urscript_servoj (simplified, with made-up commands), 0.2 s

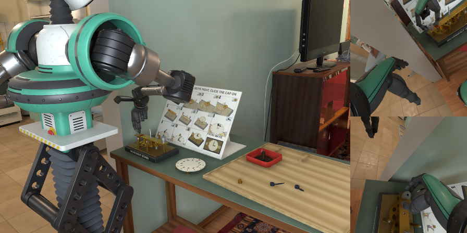R joints 63 2 -93 76 49 -46 24, 412 199 918, 1 -1 -100, 50 87 -1, 34, tips 15 22 124, 24 71 125, 6 72 125, -10 40 61, -21 40 56. L joints -57 20 37 139 45 -53 -8, 229 381 941, 0 1 -100, -100 0 0, 96, tips 15 12 123, 21 -106 124, 4 -106 125, -13 -107 122, -28 -104 102. Torso joints 396. Base. Camera -470 -890 1390, 69 66 -29, 68 -73 -5
right: servoj([1.0966, 0.0373, -1.6177, 1.3265, 0.8504, -0.8017, 0.4117])
right: rq_move(163)
right: set_thumb([0.015, 0.022, 0.124])
right: set_index([0.024, 0.071, 0.125])
right: set_middle([0.006, 0.072, 0.125])
right: set_ring([-0.010, 0.040, 0.061])
right: set_little([-0.021, 0.040, 0.056])
left: servoj([-0.9919, 0.3559, 0.6426, 2.4176, 0.7911, -0.9330, -0.1365])
left: rq_move(0)
left: set_thumb([0.015, 0.012, 0.123])
left: set_index([0.021, -0.106, 0.124])
left: set_middle([0.004, -0.106, 0.125])
left: set_ring([-0.013, -0.107, 0.122])
left: set_little([-0.028, -0.104, 0.102])
set_torso([0.396])
set_base([0.000, 0.000, 0.0000])

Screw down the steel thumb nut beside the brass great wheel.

right: servoj([1.1261, 0.0273, -1.6169, 1.2359, 1.1797, -0.7369, -0.0558])
right: rq_move(162)
right: set_ring([-0.009, 0.040, 0.065])
right: set_little([-0.021, 0.040, 0.057])
set_base([0.000, 0.000, -0.0003])
